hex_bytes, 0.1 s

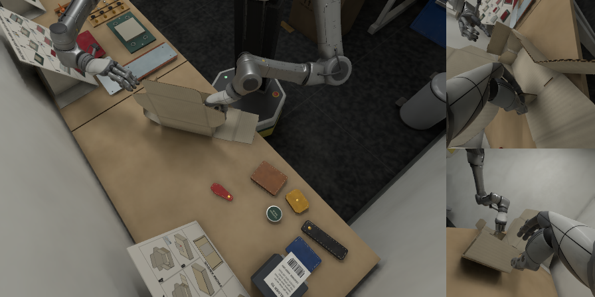R -380 693 568, 58 76 -29, 69 -65 -32, 53, tips 13 16 134, 25 85 136, 6 86 135, -11 87 131. L -71 809 477, -10 90 -42, 97 0 -24, 0, tips 18 -43 121, 20 -56 123, 7 -49 68, -11 -47 60. Base. Camera 1654, -5 91 40, 100 5 0

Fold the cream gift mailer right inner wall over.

7F877A8BE7D880B8027CE800800800800800800800800800800800800800800800800800800FEF800800800800800800800800800800800800800800800
